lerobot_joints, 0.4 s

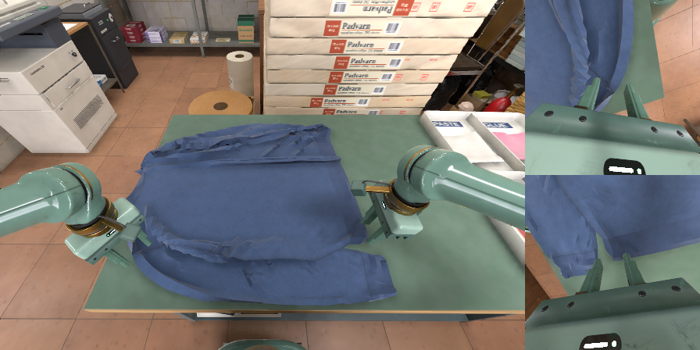R joints 54 62 -62 126 104 -107 3, 378 -254 874, 0 9 -100, 100 0 0, 37. L joints 46 70 -56 133 106 -104 -34, 329 281 875, -6 -9 -99, -83 56 0, 44. Torso joints 311. Base. Head 0 50. Camera 154 0 1343, 64 0 -77, 0 -100 0
{"right_j1.pos": 54.5, "right_j2.pos": 61.5, "right_j3.pos": -61.6, "right_j4.pos": 125.6, "right_j5.pos": 104.4, "right_j6.pos": -106.7, "right_j7.pos": 2.5, "right_grip.pos": 34, "left_j1.pos": 45.9, "left_j2.pos": 70.1, "left_j3.pos": -55.9, "left_j4.pos": 132.5, "left_j5.pos": 105.7, "left_j6.pos": -104.4, "left_j7.pos": -34.3, "left_grip.pos": 40, "t1.pos": 311.5, "forward.pos": 0.0, "left.pos": 0.0, "turn_left.pos": 0.0, "pan.pos": -0.1, "tilt.pos": 50.0}

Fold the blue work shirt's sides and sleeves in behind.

{"right_j1.pos": 52.1, "right_j2.pos": 59.5, "right_j3.pos": -63.2, "right_j4.pos": 123.3, "right_j5.pos": 99.3, "right_j6.pos": -106.0, "right_j7.pos": 1.9, "right_grip.pos": 34, "left_j1.pos": 43.0, "left_j2.pos": 67.2, "left_j3.pos": -58.2, "left_j4.pos": 131.9, "left_j5.pos": 98.3, "left_j6.pos": -104.9, "left_j7.pos": -37.7, "left_grip.pos": 43, "t1.pos": 311.5, "forward.pos": 0.0, "left.pos": 0.0, "turn_left.pos": 0.0, "pan.pos": -0.1, "tilt.pos": 50.0}
